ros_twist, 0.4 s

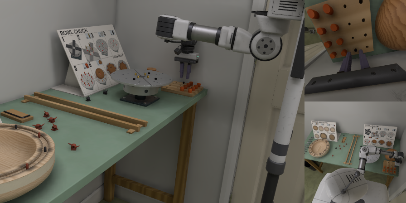R 637 -333 57, -1 0 -100, 100 -2 -1, 23. Base. Camera 92 1239 468, 39 -86 -32, -90 -44 8

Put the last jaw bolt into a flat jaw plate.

twist: {linear: {x: 0.001, y: -0.001, z: -0.037}, angular: {x: 0.00, y: 0.00, z: 0.00}}
gripper: {position: 0.023}
cmd_vel: {linear: {x: 0.000, y: 0.000}, angular: {z: 0.000}}
